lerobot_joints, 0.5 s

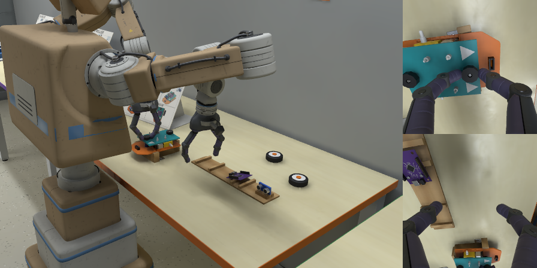R joints 111 46 -108 135 -70 5 9, 298 -237 105, 2 14 -99, -98 17 0, 80, tips 0 -49 146, 0 48 147. L joints 125 -12 -125 115 -41 13 -156, 277 47 78, 0 0 -100, -99 14 0, 21, tips 0 19 146, 0 -19 146. Torso joints 422. Base. Camera -373 -1062 613, 58 72 -38, 78 -63 1
{"right_j1.pos": 111.1, "right_j2.pos": 45.6, "right_j3.pos": -107.9, "right_j4.pos": 135.3, "right_j5.pos": -69.9, "right_j6.pos": 4.7, "right_j7.pos": 9.1, "right_grip.pos": 63, "right_thumb_x.pos": 0.0, "right_thumb_y.pos": -48.8, "right_thumb_z.pos": 146.2, "right_index_x.pos": 0.0, "right_index_y.pos": 47.6, "right_index_z.pos": 146.6, "left_j1.pos": 125.2, "left_j2.pos": -11.5, "left_j3.pos": -124.7, "left_j4.pos": 115.2, "left_j5.pos": -40.7, "left_j6.pos": 13.3, "left_j7.pos": -155.7, "left_grip.pos": 17, "left_thumb_x.pos": 0.0, "left_thumb_y.pos": 19.3, "left_thumb_z.pos": 145.6, "left_index_x.pos": 0.0, "left_index_y.pos": -18.6, "left_index_z.pos": 146.2, "t1.pos": 422.5, "forward.pos": 0.0, "left.pos": 0.0, "turn_left.pos": 0.0}

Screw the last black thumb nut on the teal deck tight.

{"right_j1.pos": 111.2, "right_j2.pos": 45.5, "right_j3.pos": -107.9, "right_j4.pos": 135.3, "right_j5.pos": -69.9, "right_j6.pos": 4.7, "right_j7.pos": 9.1, "right_grip.pos": 63, "right_thumb_x.pos": 0.0, "right_thumb_y.pos": -48.6, "right_thumb_z.pos": 146.2, "right_index_x.pos": 0.0, "right_index_y.pos": 48.0, "right_index_z.pos": 146.6, "left_j1.pos": 121.5, "left_j2.pos": -9.0, "left_j3.pos": -120.0, "left_j4.pos": 115.0, "left_j5.pos": -47.8, "left_j6.pos": 12.2, "left_j7.pos": -113.3, "left_grip.pos": 24, "left_thumb_x.pos": 0.0, "left_thumb_y.pos": 23.3, "left_thumb_z.pos": 145.6, "left_index_x.pos": 0.0, "left_index_y.pos": -23.6, "left_index_z.pos": 146.1, "t1.pos": 422.4, "forward.pos": 0.0, "left.pos": 0.0, "turn_left.pos": 0.0}
